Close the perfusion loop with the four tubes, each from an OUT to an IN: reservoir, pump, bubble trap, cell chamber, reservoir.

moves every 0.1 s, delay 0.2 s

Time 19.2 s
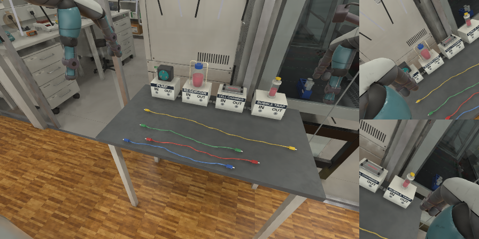C541 R601562359500600500541500591119t521487652i530630654m506630655e650558249 L450543353500600500459500409119t521514652i530370654m506370654e344546301 E524541

hold
Ri499500500m500498500
Ri497500500m500476498
Ri494500500m501446482
Ri493500499m502434454
Rm502452449
Rm502479464
Rm501495485
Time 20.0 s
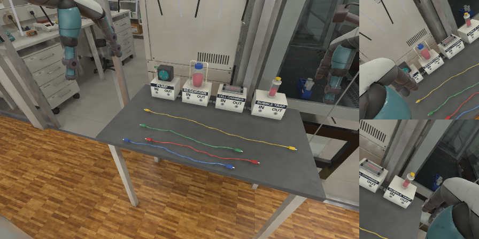C541 R601562359500600500541500591090t521486652i523627654m507565622e650558249 L450543353500600500459500409119t521514652i530370654m506370654e344546301 E524541

Rm500498492
Rm500500494
Li499500500m500502500
Li497500500m500524498
Li494500500m500554482
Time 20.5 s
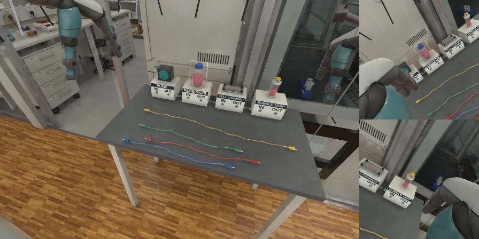C541 R601562359500600500541500591083t521486652i522625654m508554594e650558249 L450543353500600500459500409119t521514652i530370654m506370654e344546301 E524541

Li493500499m502566454
Lm503548449
Lm502520464
Lm501505485
Lm500502492
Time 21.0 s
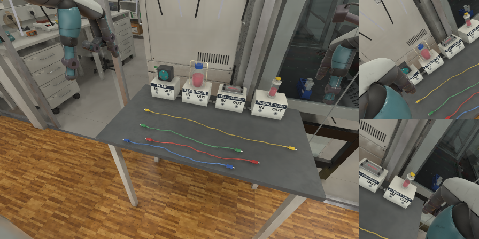C541 R601562359500600500541500591084t521486652i522625654m508554593e650558249 L450543353500600500459500409085t521514652i522374654m508443606e344546301 E524541

Lm500501494
Lm500500496
B501501500
B503502501
B504503502
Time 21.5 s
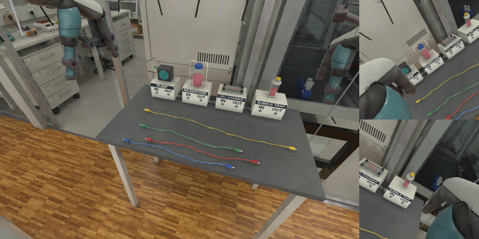C541 R601562359500600500541500591084t521486652i522625654m508554593e650558249 L450543353500600500459500409083t521514652i522374654m508446593e344546301 E524541

B505504502
B506505502
B507505503
B508506503
B508506503
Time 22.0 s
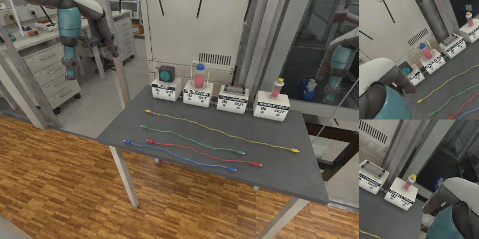C541 R601562359500600500541500591084t521486652i522625654m508554593e650558249 L450543353500600500459500409083t521514652i522374654m508446593e344546301 E524541

B508507503
B509507504
B509507504
B508506504
B508506503
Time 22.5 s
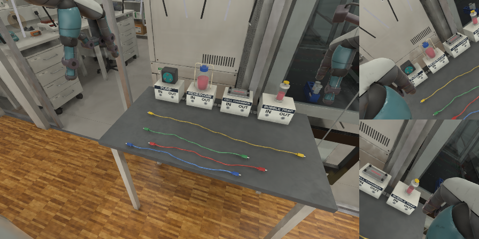C541 R601562359500600500541500591084t521486652i522625654m508554593e650558249 L450543353500600500459500409083t521514652i522374654m508446593e344546301 E524541

B507506503
B507505502
B506504502
B505503502
B503503502
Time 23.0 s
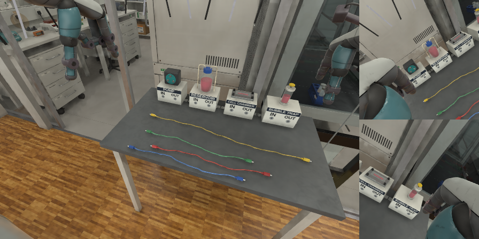C541 R601562359500600500541500591084t521486652i522625654m508554593e650558249 L450543353500600500459500409083t521514652i522374654m508446593e344546301 E524541

hold
hold
hold
hold
hold
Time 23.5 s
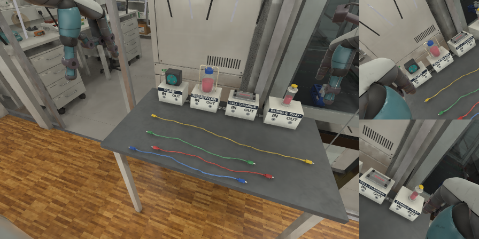C541 R601562359500600500541500591084t521486652i522625654m508554593e650558249 L450543353500600500459500409083t521514652i522374654m508446593e344546301 E524541

hold
hold
hold
hold
hold
hold
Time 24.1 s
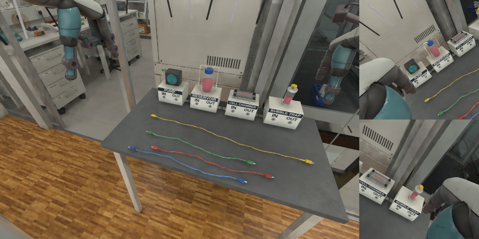C541 R601562359500600500541500591084t521486652i522625654m508554593e650558249 L450543353500600500459500409083t521514652i522374654m508446593e344546301 E524541

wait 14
E490502
E465506
E435512
E414516
E415516
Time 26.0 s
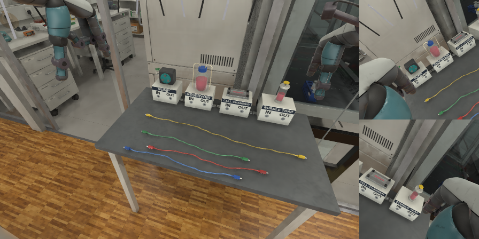C541 R592562365500600500535500594084t521486652i522625654m508554593e649558259 L442542350500600500465500406083t521514652i522374654m508446593e339546291 E520541

E437512
hold
hold
hold
hold
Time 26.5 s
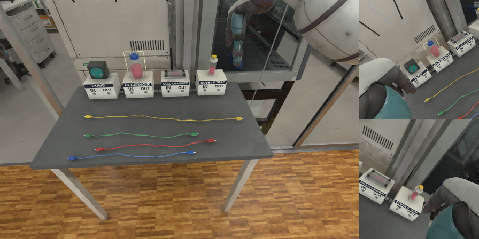C545 R541561389500600500501500600084t521486652i522625654m508554593e630556308 L405541324500600500499500400083t521514652i522374654m508446593e328545234 E500545

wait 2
E501500
E512498
E535493
E567486
E601480
E630474
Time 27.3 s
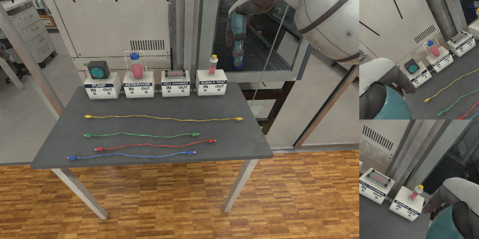C545 R546561388500600500504500600084t521486652i522625654m508554593e632556304 L408541327500600500496500400083t521514652i522374654m508446593e328545239 E502545

E650470
E660468
E658468
E645471
E621476
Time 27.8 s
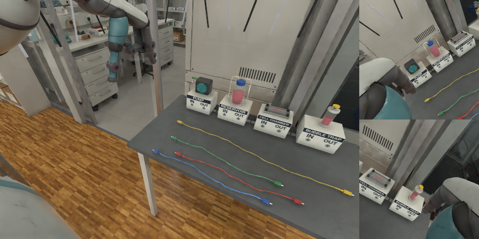C537 R631564329500600500562500578084t521486652i522625654m508554593e651559210 L483544361500600500438500422083t521514652i522374654m508446593e367547338 E539537

E589482
E553489
hold
hold
hold
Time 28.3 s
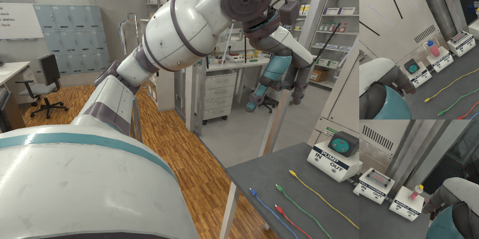C531 R664566236500600500596500529084t521486652i522625654m508554593e614562127 L561547346500600500404500471083t521514652i522374654m508446593e453550393 E573530

hold
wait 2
L502503501t500499500i500497499
L504506503501500500500t500498501i500498500
L508512505502500501500
L512517508504500501500t500496501i500502500
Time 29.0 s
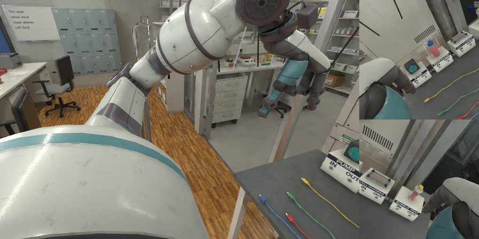C530 R665567231500600500597500526084t521486652i522625654m508554593e610562123 L565547344500600500403500474083t521514652i522374654m508446593e458550394 E575530

L517525511505500501500t500492502i500505502m500500499
L522532514506500501500t500498501i499505501m500500499
L526540518506500502500t500497500i499504500m501500500
L500502509500500500500t500498500m500500501
hold
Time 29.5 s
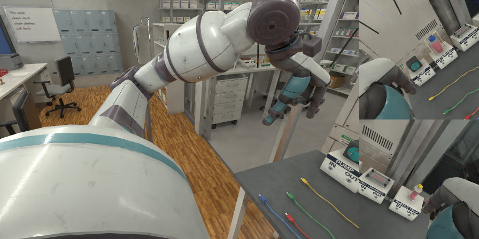C530 R665567231500600501597500526084t521486652i522625654m508554593e611562126 L571555349498600506404500474075t522507654i522378655m508446593e461554397 E575530

Lt500498500
hold
Lt500502500i501502501
L501502506t500494501i501509502m500500497
Lt500486502i501516502m500501496e498495500
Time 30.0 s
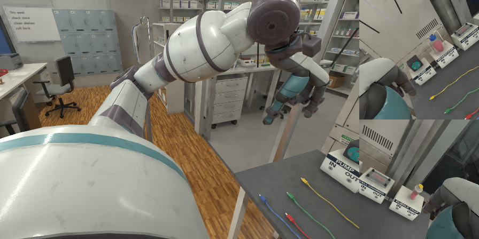C530 R665567231500600500597500526084t521486652i522625654m508554593e611562125 L571554350498600507404500473071t522504654i521380654m508446593e460553396 E575530

L501502506t500482502i500518502m500501496e495492499
Li500512501m500500496e494490499
Lt500492500m500500496
Lm500500496
Lm500500496
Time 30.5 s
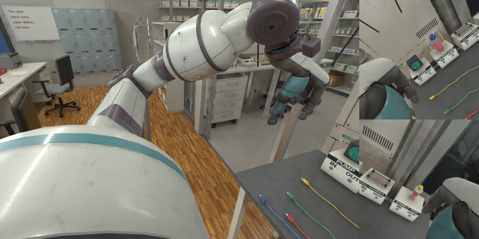C530 R665566231500600500597500526084t521486652i522625654m508554593e611562123 L571555350498600506404500474046t522489656i522399657m508446589e459551394 E575530

Lt500499500m500500496
Lt499519498i499480498m500499508
Lm500500508 B500496500
Lt500516498i500484498m500499508 B500489500
B500480500
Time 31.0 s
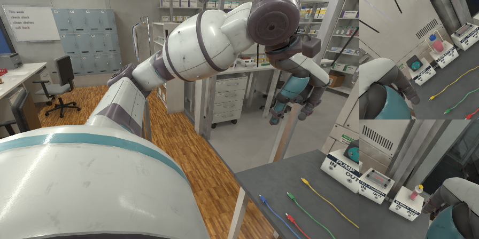C530 R665567231500600500597500526084t521486652i522625654m508554593e611562123 L571555350498600506404500474047t521489656i522396657m508446585e458551394 E575530

B500473500
B500468500
B500466500
B500468500
B500472500
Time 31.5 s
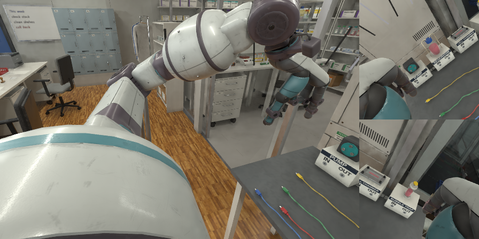C530 R665567231500600500597500526084t521486652i522625654m508554593e611562123 L571555350498600506403500474071t521504654i522380655m508445593e458551394 E575530

B500478500
B500485500
hold
hold
hold
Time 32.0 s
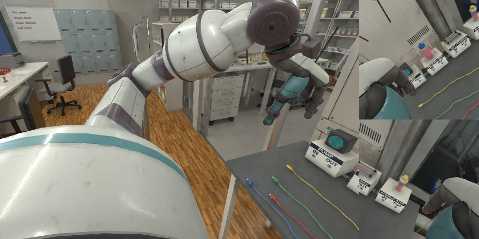C530 R665567231500600500597500526084t521486652i522625654m508554593e610562124 L571555350498600507404500474071t521504654i522380655m508445593e458551395 E575530

hold
hold
hold
hold
hold
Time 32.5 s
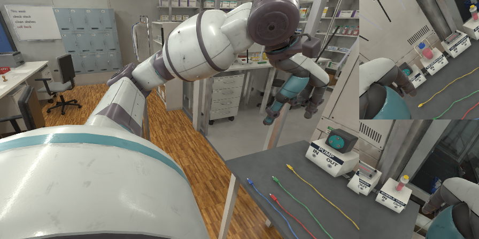C530 R665567231500600500597500526084t521486652i522625654m508554593e611562123 L571556349498600506404500474071t521504654i522380655m508445593e458551394 E575530

hold
hold
hold
B504500500
B516500500
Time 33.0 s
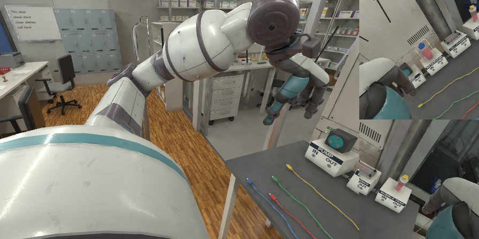C530 R665567231500600500597500526084t521486652i522625654m508554593e611562123 L571555350498600506404500474071t521504654i522380655m508445593e458551394 E575530

B532500500
B547500500
B554500500
B552500499
B543500499
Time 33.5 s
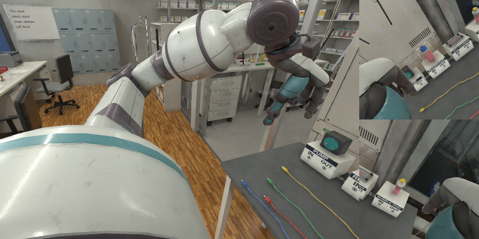C530 R665566231501600500597499526084t521486652i522625654m508554593e613562124 L571555350499600507404501474071t521504654i522380655m508445593e460551395 E575530

B527500500
hold
hold
hold
hold
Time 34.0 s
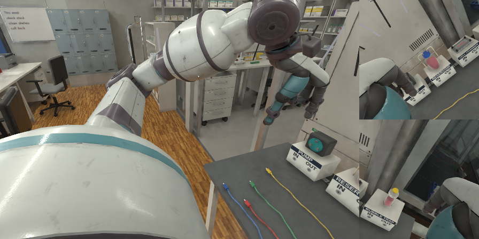C530 R665568230499600500597501526084t521486652i522625654m508554593e609562123 L571556349497600506403499474071t521504654i522380655m508445593e457551394 E575530

hold
hold
hold
hold
hold
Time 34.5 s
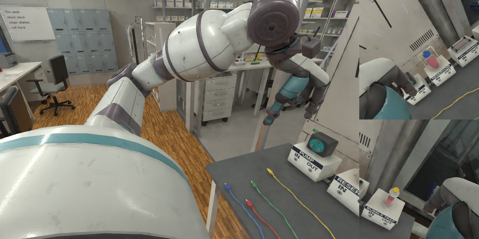C530 R665568231500600500597500526084t521486652i522625654m508554593e610562123 L571556350498600506404500474071t521504654i522380655m508445593e458551394 E575530

hold
hold
E492501
R501500500 E476502
E452503
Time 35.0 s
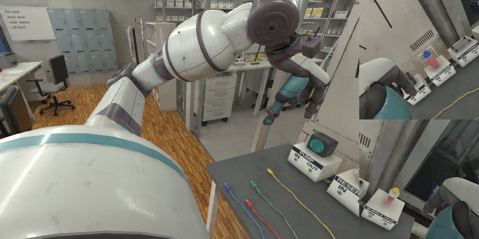C530 R665567231500600500597500526084t521486652i522625654m508554593e611562123 L571555350498600506404500474071t521504654i522380655m508445593e459551394 E575530

E425504
E399506
E375507
E354509
E336509
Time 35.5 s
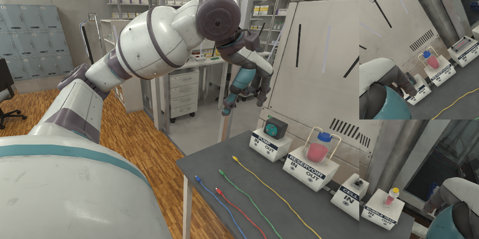C531 R659567272500600500587500549084t521486652i522625654m508554593e633562155 L538555364497600506413500450071t521504654i522380655m508445593e418550379 E560531

E324510
E316510
E312511
E314511
E320511
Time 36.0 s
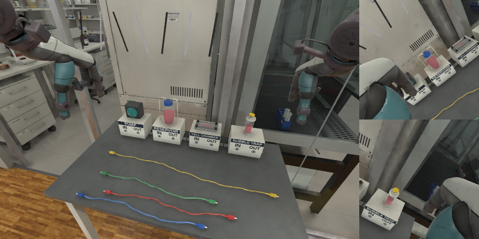C534 R575566375500600500522500597084t521486652i522625654m508554593e644561277 L425554348494600501478500402071t521504654i522380655m508445593e333549269 E513534

E332510
E348509
E368507
E391506
E417504
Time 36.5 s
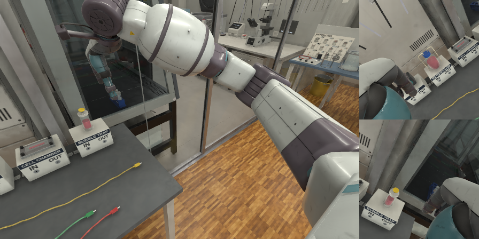C537 R428564377500600500436500577084t521486652i522625654m508554593e549559372 L359553242495600496564500423071t521504654i522380655m508445593e365548121 E460537

E445503
hold
hold
hold
hold
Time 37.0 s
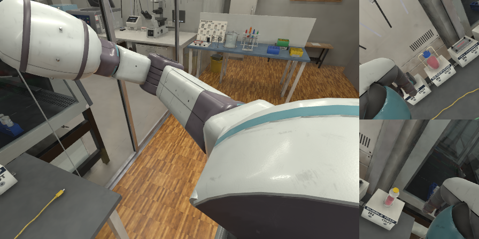C538 R373564334500600500410500544084t521486652i522625654m508554593e484559380 L366552182497600494590500457071t521504654i522380655m508445593e422548075 E436538

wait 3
E507501
E525503
E554506
E587509
E617512
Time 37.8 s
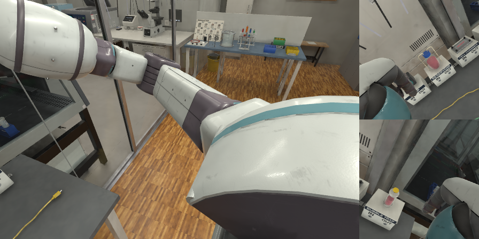C538 R374564335500600500410500544084t521486652i522625654m508554593e485559380 L366552184497600494590500456071t521504654i522380655m508445593e421547076 E436538

E642515
E658517
E665518
E662518
E650516
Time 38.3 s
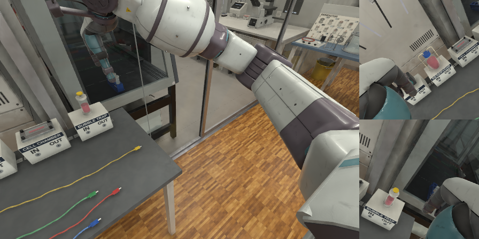C542 R453562387500600500449500586084t521486652i522625654m508554593e571558363 L363551265494600497551500414071t521504654i522380655m508445593e350546144 E470542

E628514
E599510
E564507
hold
hold
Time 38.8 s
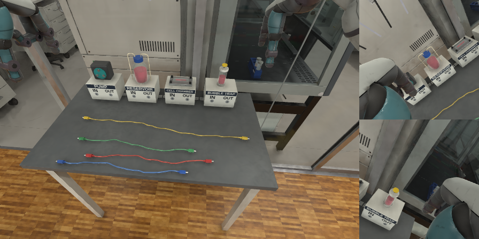C546 R566561381500600500517500599084t521486652i522625654m508554593e640556287 L418549345494600501484500401071t521504654i522380655m508445593e331545261 E509546

hold
hold
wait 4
R498502500500500501500
R495504500500500503500
R492506501500499505500e502502497
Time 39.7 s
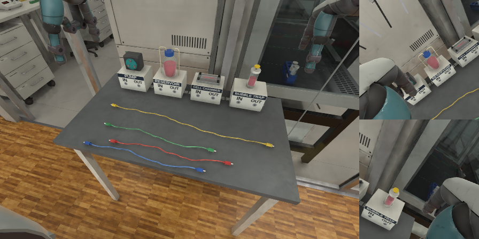C547 R590561368500600500533500594084t521486652i522625654m508554593e648556263 L438549357494600502468500405071t521504654i522380655m508445593e338544289 E519547

R489508501501499507500
R487510501501500509500e503502494
R483513500500500512500e503503493
R481512500500500514500e504503492
R477514498500500517500e504506491 L500500500
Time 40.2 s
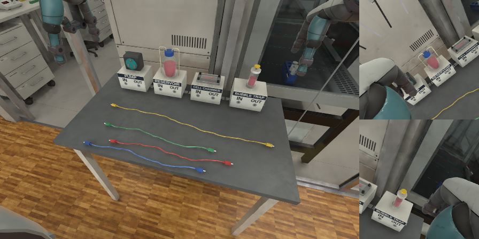C547 R585564369491600501532503595084t521486652i522625654m508554593e649557262 L438549357494600502468500405071t521504654i522380655m508445593e338544289 E519547

R475515497499501519500e505507489
R472514496499501521500e505507489
R471513496498502524500e505508488
R470512494497504526500e506509486
R469509493495505529500e506508485
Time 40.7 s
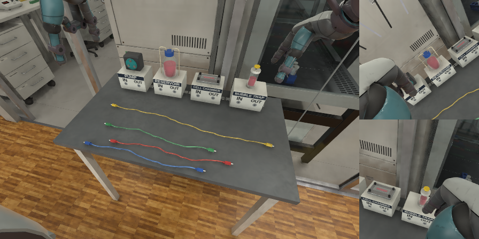C547 R572571368463593500531513594084t521486652i522625654m508554593e651559258 L438549357494600502468500405071t521504654i522380655m508445593e338544289 E519547

R469507492494506531500e506509484
R471503492492508533500e506510483
R473499493491510535500e506510482
R477497494489511537500e506510481
R483494496487512538500e506509480
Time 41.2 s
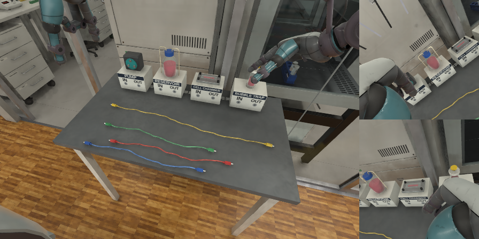C547 R554573364423564498527536589084t521486652i522625654m508554593e653563251 L438549357494600502468500405071t521504654i522380655m508445593e338544289 E519547

R489492498485514540500e506509479
R496491501483516541500e506509478
R504493504481517542500e506509478
R514493507479519543500e506508477
R522497511478520543500e505508478
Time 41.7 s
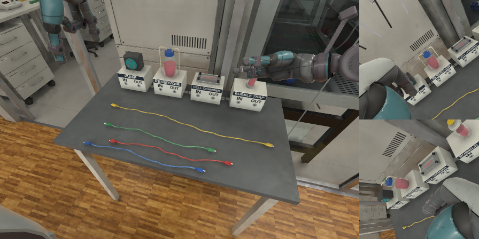C547 R545568364401504511511569572084t521486652i522625654m508554593e656568241 L438549357494600502468500405071t521504654i522380655m508445593e338544289 E519547

R528499514477521544500
R532503517477521544500e502507485
R534507519476522545500
R533507521477522545500
R527509522477520546500
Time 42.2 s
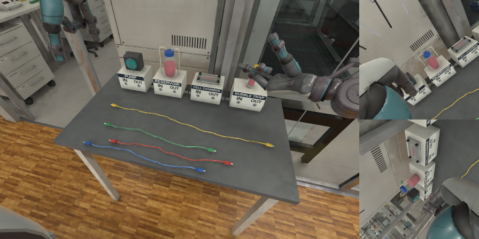C547 R557564371432449552470585544084t521486652i522625654m508554593e658572232 L438549357494600502468500405071t521504654i522380655m508445593e338544289 E519547

R522511524478519547500e495505514
R515512524478518547500
R509514523479517547500e492501526
R504517521480517546500e490499530
R503522517480518544500e489498530
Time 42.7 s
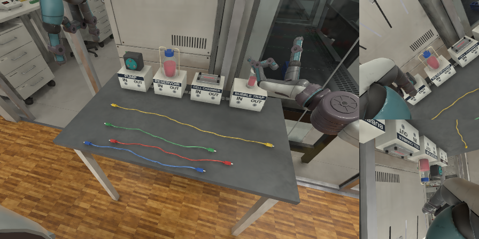C547 R573567383495447585427560533084t521486652i522625654m508554593e657574235 L438549357494600502468500405071t521504654i522380655m508445593e338544289 E519547

R504527513481518541500e489496529
R506533508481520539500e490495526
R508537503482521536500e491494524
R511538497483523533500e492493521
R513541492484524530500e493494518
